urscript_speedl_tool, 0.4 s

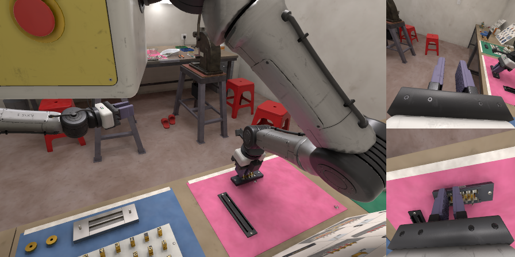R 192 516 592, -10 97 22, 91 0 42, 12. L -219 333 691, 77 0 64, 64 0 -77, 24. Base. Camera 554, 2 51 86, 100 -3 0

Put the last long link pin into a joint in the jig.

speedl(in_tool([0.030, 0.029, -0.025, 0.00, -0.36, 0.00]), a=5) # right
rq_move(161) # right
speedl(in_tool([0.000, 0.000, 0.000, 0.00, 0.00, 0.00]), a=5) # left
rq_move(191) # left
set_base([0.000, 0.000, 0.000])
